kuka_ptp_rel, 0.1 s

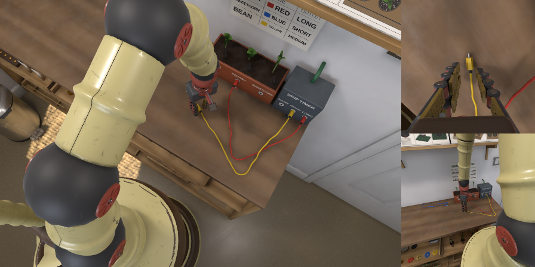R joints -5 21 38 97 4 22 -56, 534 52 47, 1 3 -100, 84 -54 0, 30. Torso joints 330. Base. Camera 140 -157 986, 31 15 -94, 53 -85 4

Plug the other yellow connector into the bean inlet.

PTP_REL {A1 0.09, A2 0.62, A3 0.23, A4 -0.39, A5 0.03, A6 -0.36, A7 -1.12}
